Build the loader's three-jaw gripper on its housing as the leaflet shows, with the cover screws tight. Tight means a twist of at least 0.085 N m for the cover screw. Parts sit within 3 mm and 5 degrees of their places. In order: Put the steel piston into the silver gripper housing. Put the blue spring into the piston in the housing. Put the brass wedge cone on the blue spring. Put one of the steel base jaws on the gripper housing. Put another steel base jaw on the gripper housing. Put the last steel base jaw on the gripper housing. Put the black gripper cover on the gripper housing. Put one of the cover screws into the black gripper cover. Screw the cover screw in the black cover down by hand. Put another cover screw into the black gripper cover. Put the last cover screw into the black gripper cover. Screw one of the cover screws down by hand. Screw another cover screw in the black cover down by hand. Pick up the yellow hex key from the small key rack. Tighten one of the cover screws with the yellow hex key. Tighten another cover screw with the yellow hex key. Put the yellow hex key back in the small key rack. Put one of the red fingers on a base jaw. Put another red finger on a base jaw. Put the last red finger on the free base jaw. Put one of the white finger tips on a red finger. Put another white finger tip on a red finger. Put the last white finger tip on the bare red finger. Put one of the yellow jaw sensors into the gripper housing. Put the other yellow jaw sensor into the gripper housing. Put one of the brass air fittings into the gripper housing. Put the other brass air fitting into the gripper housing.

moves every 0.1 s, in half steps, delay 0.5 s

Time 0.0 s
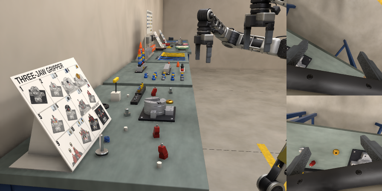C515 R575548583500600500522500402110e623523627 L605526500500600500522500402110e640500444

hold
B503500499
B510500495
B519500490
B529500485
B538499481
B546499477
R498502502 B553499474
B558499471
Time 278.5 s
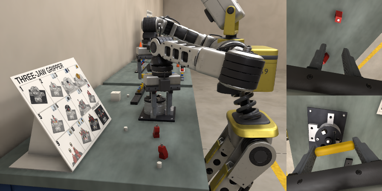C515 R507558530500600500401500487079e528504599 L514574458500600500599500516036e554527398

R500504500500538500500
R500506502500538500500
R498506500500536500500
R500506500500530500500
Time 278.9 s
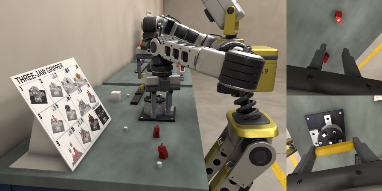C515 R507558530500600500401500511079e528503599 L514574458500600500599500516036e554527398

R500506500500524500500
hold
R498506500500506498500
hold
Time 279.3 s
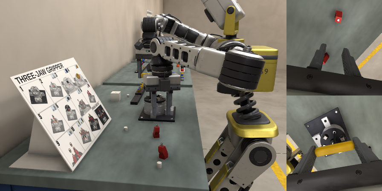C515 R507558530500600500407500538079e529502598 L514574458500600500599500516036e554527398

hold
hold
hold
hold
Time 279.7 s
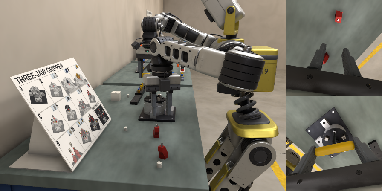C515 R507558530500600500415500552079e529501598 L514574458500600500599500516036e554527398

hold
hold
hold
hold
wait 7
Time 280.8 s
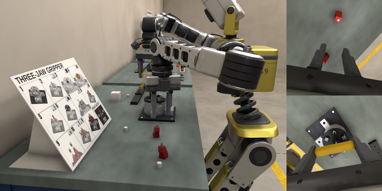C515 R507558530500600500415500553079e529501598 L514574458500600500599500516036e554527398

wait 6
R500506500500504500500
R500506502500516500500
R500506502500528500500e506490501
R500506502500522500500
R500506500500510500500
hold
hold
hold
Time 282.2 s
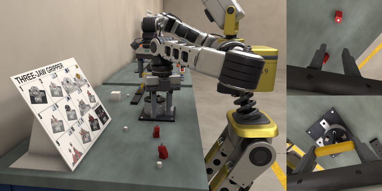C515 R507558530500600500421500561079e530500598 L514574458500600500599500516036e554527398

hold
hold
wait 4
R498506500500502498500
hold
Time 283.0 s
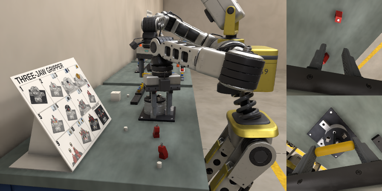C515 R507558530500600500423500564079e530499598 L514574458500600500599500516036e554527398

hold
R500504500500498500500
R500504500500494500500
R500504500500494500500
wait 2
R500496500
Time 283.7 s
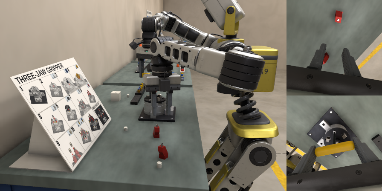C515 R507558530500600500423500564079e530499598 L514574458500600500599500516036e554527398

R500486500
R500472500
R500466500
R500478500
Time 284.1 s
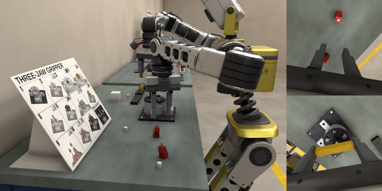C515 R507558530500600500421500561079e530500598 L514574458500600500599500516036e554527398

hold
hold
R500500500
R502500500500496500500
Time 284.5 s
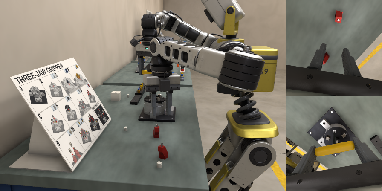C515 R507554530500600500421500561079e531498598 L514574458500600500599500516036e554527398

R505500503500482500500
R511500506500464500500
R521500508500440500500
R529500510500424498500
R531498510500416498500
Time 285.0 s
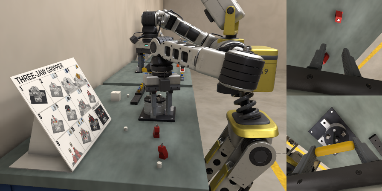C515 R507553530500600500421500561079e531497598 L514574458500600500599500516036e554527398

R528498512500414500500e501512516
R529500510500414500500e501510515
R529500510500416498500
R527500509500414498500
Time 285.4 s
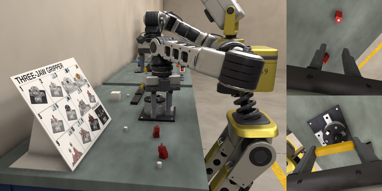C515 R511553531500600500403500523079e530500601 L514574458500600500599500516036e554527398

R527500509500416500500
R523500507500432500500
R517500506502452500500
R507502504500474500500
